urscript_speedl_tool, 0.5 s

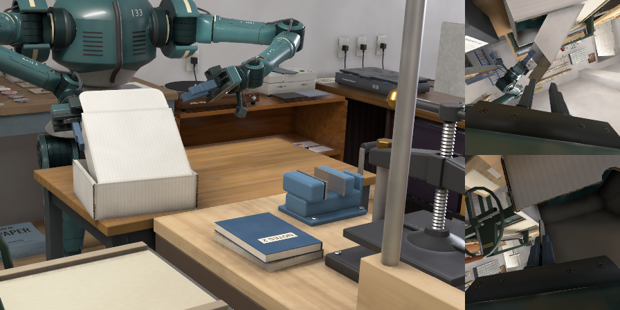R -317 430 1591, 34 45 -82, 93 -6 35, 2. L -89 340 1750, -73 15 -67, 50 -55 -67, 28. Base. Camera 561, 1 27 96, 100 -4 0

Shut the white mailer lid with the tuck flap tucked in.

speedl(in_tool([0.000, 0.000, 0.000, 0.00, 0.00, 0.00]), a=5) # right
rq_move(247) # right
speedl(in_tool([-0.010, 0.004, 0.027, 0.19, -0.42, 0.50]), a=5) # left
rq_move(191) # left
set_base([0.000, 0.000, 0.000])
